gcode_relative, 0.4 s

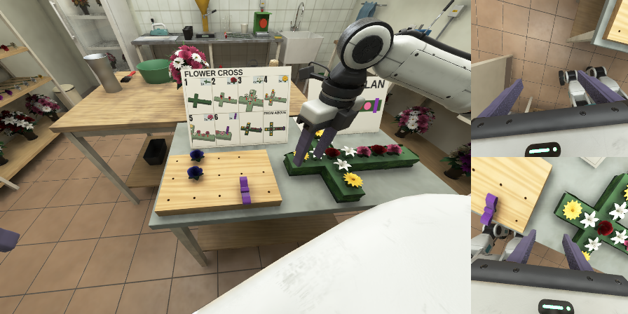R 324 -349 110, 0 -1 -100, -2 -100 1, 62. L 352 308 175, 0 0 -100, 0 -100 0, 128. Base. Head -26 46. Camera 142 -35 426, 62 -30 -72, -44 -90 0

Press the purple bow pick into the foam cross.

T1 G91 G1 X13.7 Y91.5 Z0.6 A0.0 B0.0 C-11.1 S62.4
